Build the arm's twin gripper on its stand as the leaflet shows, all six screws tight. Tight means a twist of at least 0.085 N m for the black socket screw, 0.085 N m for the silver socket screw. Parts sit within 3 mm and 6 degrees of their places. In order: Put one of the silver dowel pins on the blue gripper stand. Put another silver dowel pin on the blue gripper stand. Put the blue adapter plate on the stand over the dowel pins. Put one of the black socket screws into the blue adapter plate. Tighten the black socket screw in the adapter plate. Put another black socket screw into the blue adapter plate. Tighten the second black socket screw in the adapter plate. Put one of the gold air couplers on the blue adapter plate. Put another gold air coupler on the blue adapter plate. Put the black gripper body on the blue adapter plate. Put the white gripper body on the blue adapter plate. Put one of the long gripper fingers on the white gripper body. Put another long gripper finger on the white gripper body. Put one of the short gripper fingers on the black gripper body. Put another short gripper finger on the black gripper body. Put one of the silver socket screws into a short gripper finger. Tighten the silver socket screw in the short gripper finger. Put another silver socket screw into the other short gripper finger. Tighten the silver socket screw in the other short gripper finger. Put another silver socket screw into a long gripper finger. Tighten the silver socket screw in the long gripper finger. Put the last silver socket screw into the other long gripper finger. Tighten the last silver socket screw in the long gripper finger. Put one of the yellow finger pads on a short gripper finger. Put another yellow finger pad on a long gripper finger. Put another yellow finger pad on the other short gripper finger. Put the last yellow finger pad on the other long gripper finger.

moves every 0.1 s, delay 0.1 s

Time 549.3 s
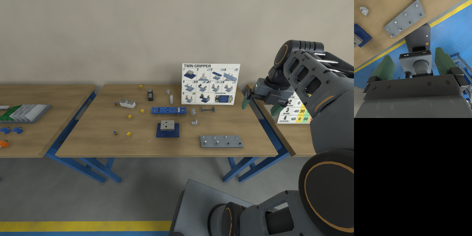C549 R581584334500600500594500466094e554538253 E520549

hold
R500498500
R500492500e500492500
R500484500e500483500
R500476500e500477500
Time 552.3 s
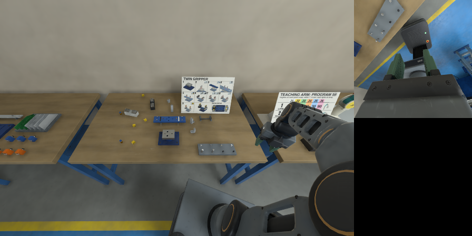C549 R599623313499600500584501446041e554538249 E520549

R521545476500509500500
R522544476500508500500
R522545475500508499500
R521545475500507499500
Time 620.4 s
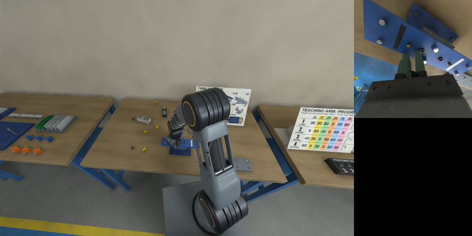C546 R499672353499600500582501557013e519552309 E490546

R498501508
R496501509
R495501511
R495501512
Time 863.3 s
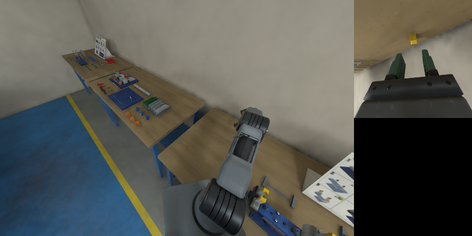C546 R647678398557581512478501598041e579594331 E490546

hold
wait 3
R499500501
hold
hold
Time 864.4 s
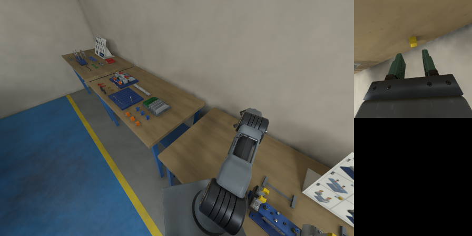C546 R648680399557581513478501598041e579596331 E490546

R506515503500501500500
R502514501
R501513501
R501508500
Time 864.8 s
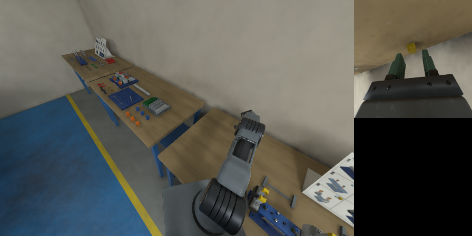C546 R651686400557581511479501598041e581605332 E490546

hold
R500500500
hold
hold
R500501500500498500500
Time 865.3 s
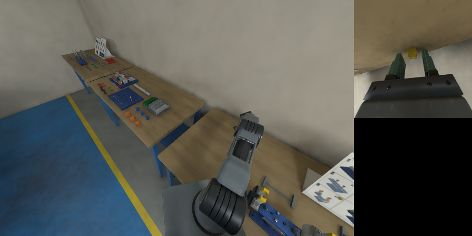C546 R651688400557581512479501598041e581606332 E490546

R500503500500497500500
hold
R500501500500499500500
hold
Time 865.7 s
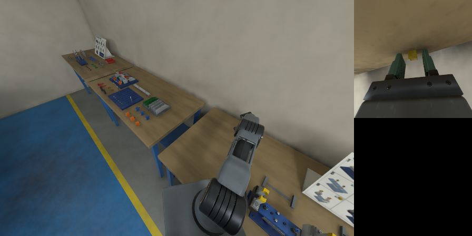C546 R651689400557581513476501597041e581606332 E490546

hold
R500500501500500500460
hold
hold
hold
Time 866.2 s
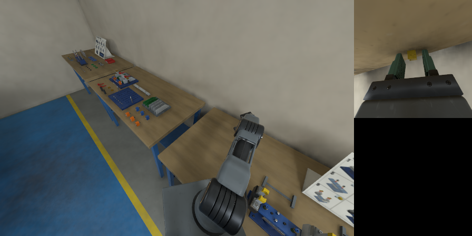C546 R651689400557581513476501597041e581607332 E490546

hold
hold
hold
hold
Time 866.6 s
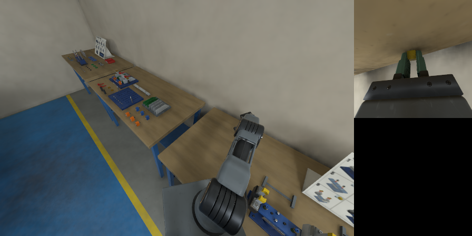C546 R651689400557581513476501597017e581607332 E490546

hold
hold
R499492497502503501500
R496480494506508504500
R492470486511516510500
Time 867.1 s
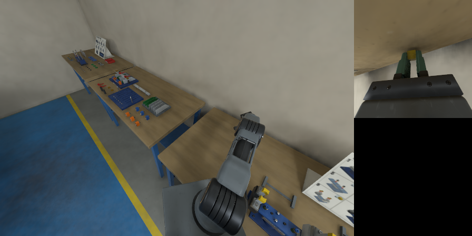C546 R651687399556582513479498598016e581605332 E490546

R486467476517526516500
R483468471519534519500
R481472470519537520500
R482478471517538521500
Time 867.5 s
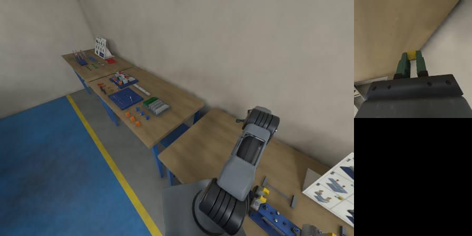C546 R645674390543589515521474594016e581586326 E490546

R483480472515539521500
R483482473513539522500
R483483475511539522500
R484483475509540522500
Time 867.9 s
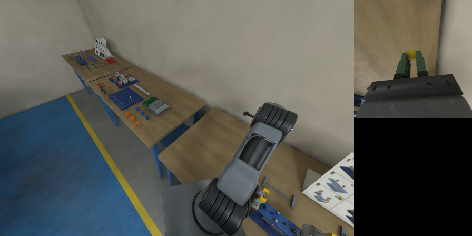C546 R638666378524596516575471560016e579572317 E490546

R484483475507541522500
R484484476505541521500
R484485476502541522500
R484485475500541522500
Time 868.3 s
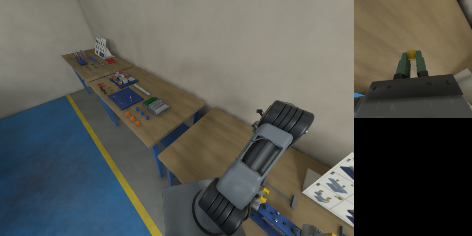C546 R631658368504598517600495505016e579564310 E490546

R484484475499541522500
R484484475496541522500
R484484475494541522500
R484484474492540522500
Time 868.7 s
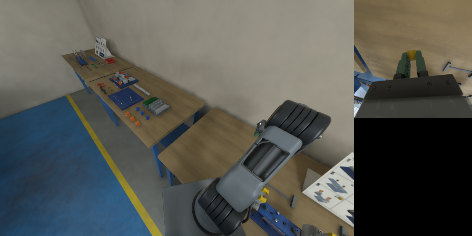C546 R625652358484597518582523448016e578559303 E490546

R483483473490540523500
R482482471488539523500
R482482470486538522500
R480480467484537522500
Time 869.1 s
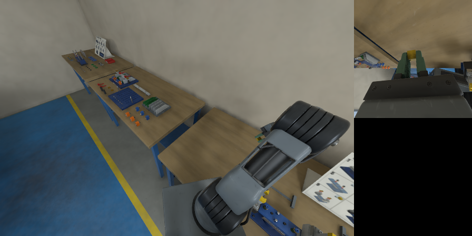C546 R618644346465592519531530410016e576555296 E490546

R478478464482537523500
R479479464483532520500
R483482470486523515500
R488488479490514510500
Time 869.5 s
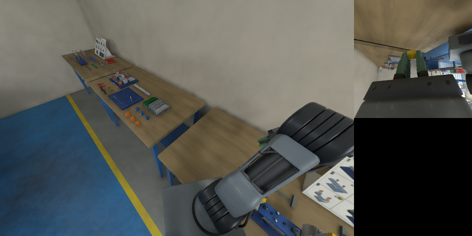C546 R609636332449584520477509403016e572549288 E490546

R494494490495506505500
R499499498499502502500
hold
R500500500
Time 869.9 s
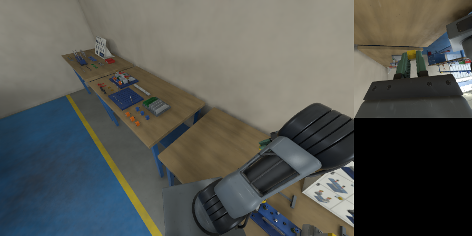C546 R607633328445581519468501405016e571548285 E490546

B497500497
B488500486
B475501469
B462502452
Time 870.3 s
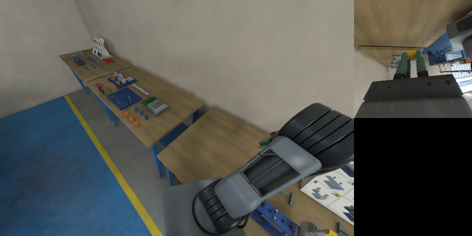C546 R607634328445581519468501405016e570548286 E490546

R501499497 B451503439
R501500498 B445503434
B441504429
B441504428
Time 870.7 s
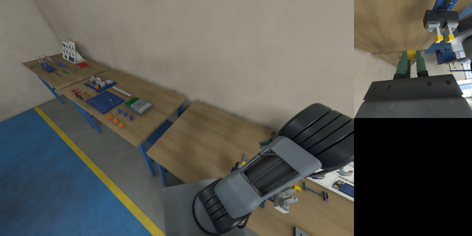C546 R607634328445581519468501405016e569548289 E490546

B442504431
B449503441
B459502452
B471501466
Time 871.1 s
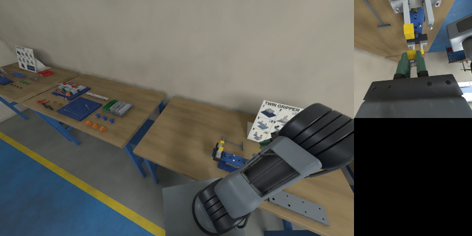C546 R607633328445581520468501405016e570548288 E490546

R499500502 B484501483
hold
hold
R499500501
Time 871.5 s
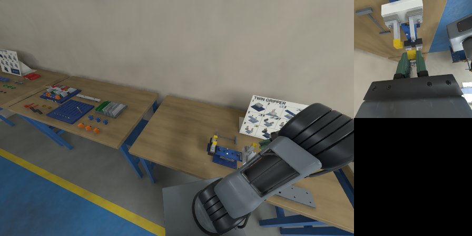C546 R607633328445581519468501405016e571548285 E490546

hold
hold
hold
R495506501 B500500500
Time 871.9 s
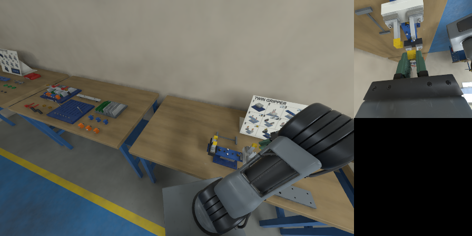C546 R607633328445581519468501405016e571548285 E490546

R490511501
R490513501
R494511501
R498507501500500501500
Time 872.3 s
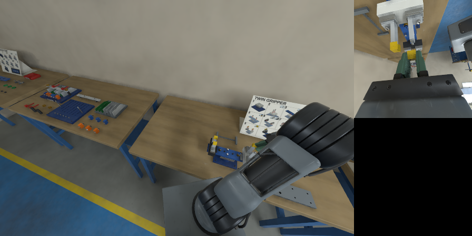C546 R604638328445581519468501405016e570548286 E490546

hold
hold
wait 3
R500501499
hold
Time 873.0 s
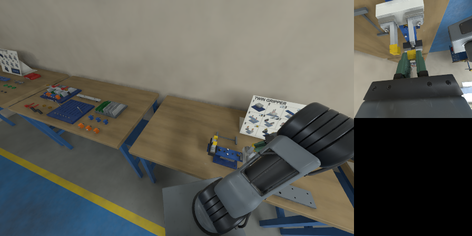C546 R604639328444581519468501405016e571548286 E490546

hold
hold
R501502500
R501505500500499500500
R501506500
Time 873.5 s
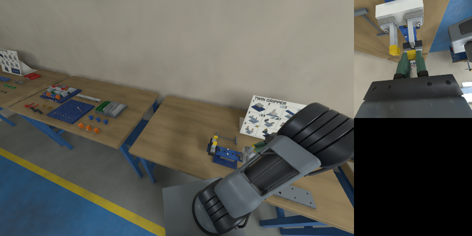C546 R604639328444581519468501405016e571548286 E490546

R500506500
R500507500
R500509500
hold
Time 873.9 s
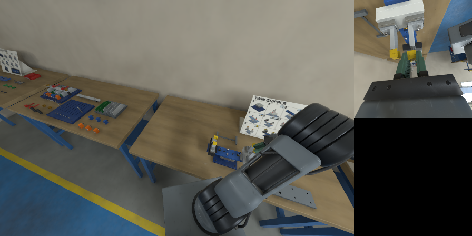C546 R604641328444580519469501405016e573549287 E490546

hold
R500506502
R500503502
R501503501
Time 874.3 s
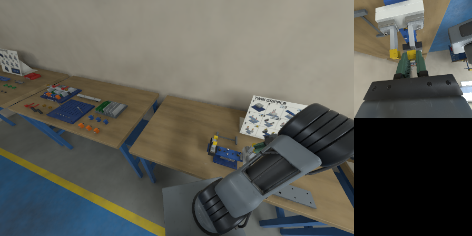C546 R604641328443580519469500405016e573549287 E490546

R501502500
R500502499
R499503499500500499500
hold
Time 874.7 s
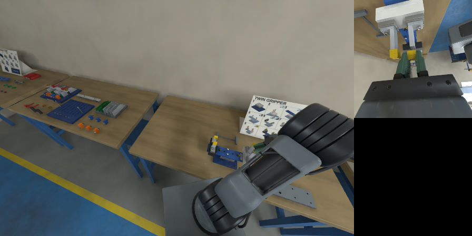C546 R604641328444580519469501405016e573549287 E490546

R499503501
R500504502
R501505501
R501505501
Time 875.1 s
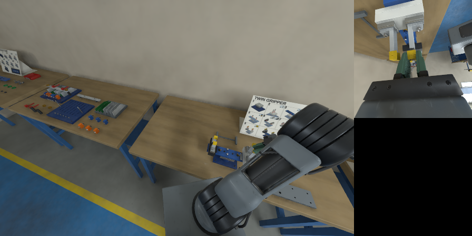C546 R604643328444581518469500405016e573549287 E490546

hold
hold
R501505501
R501508501
R501509501
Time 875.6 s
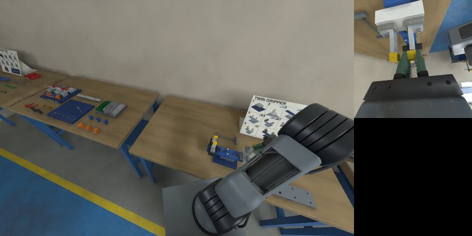C546 R604643328444581519469501405016e574550288 E490546

hold
hold
R501508501500500499515
hold
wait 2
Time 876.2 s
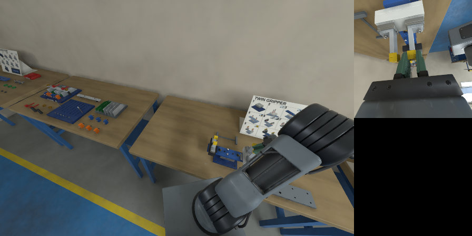C546 R604644328444581519469501405019e574550288 E490546

hold
hold
R500494500
R500484500
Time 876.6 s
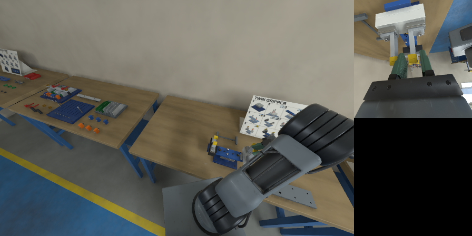C546 R604645328444581519469501405031e574550288 E490546

R499477501500500499500
R497476502499500497500
R493474506496500490500
R487469510493500479500
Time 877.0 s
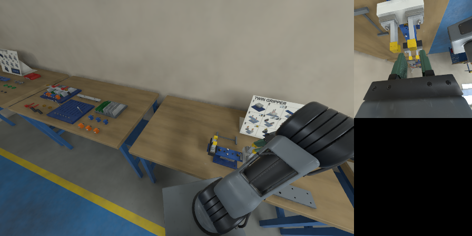C546 R603636329447583518469501405031e569547286 E490546

R481465514490500471500
R479463515489500468500
R482467515491500472500
R485473513494500480500
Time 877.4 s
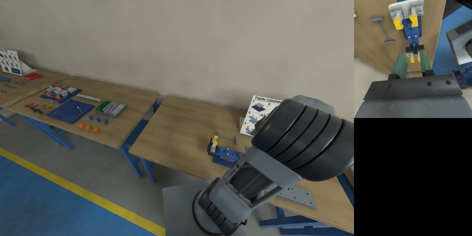C546 R596622335485599505470500405031e549540279 E490546

R490483508497500489500
R496492503499500496500
hold
hold
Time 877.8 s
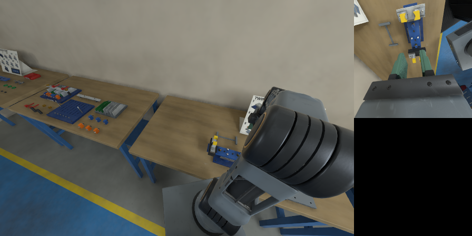C546 R592615337500600501470501405031e542539274 E490546

hold
hold
hold
hold
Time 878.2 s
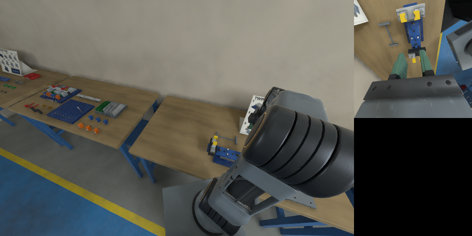C546 R592615337500600501470501405031e542539274 E490546

hold
hold
hold
hold
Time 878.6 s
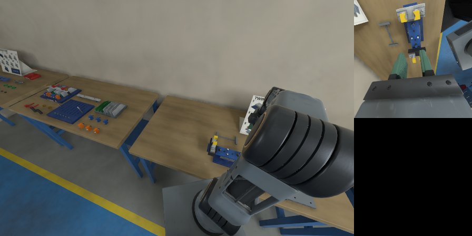C546 R592615337500600501470501405031e542539274 E490546

done
